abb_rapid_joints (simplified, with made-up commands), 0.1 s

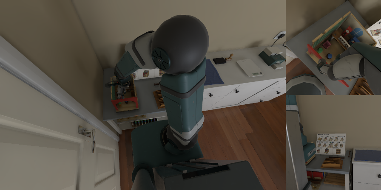R joints -32 16 128 29 27, 359 225 1017, -52 0 -86, 85 11 -51, 0, tips 50 50 111, 21 54 126, 5 40 64. Torso joints 718. Base. Head -10 61. Camera 5 162 1652, 48 -8 -87, -17 -99 0
MoveAbsJ [-32.4,15.9,128.0,29.4,27.3], v10, fine, tool0;
g_MoveTo 0.0;
Set_thumb [49.5,49.9,110.9];
Set_index [21.3,54.1,125.5];
Set_middle [5.2,40.0,63.6];
Set_torso [718.0];
Set_base [0.0,0.0,0.0];
Set_head [-9.6,60.6];

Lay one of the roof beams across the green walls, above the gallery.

MoveAbsJ [-29.4,13.0,129.3,31.4,29.7], v150, fine, tool0;
Set_thumb [53.6,46.9,113.9];
Set_index [21.3,50.1,123.5];
Set_middle [5.2,40.0,63.5];
Set_head [-9.4,60.6];
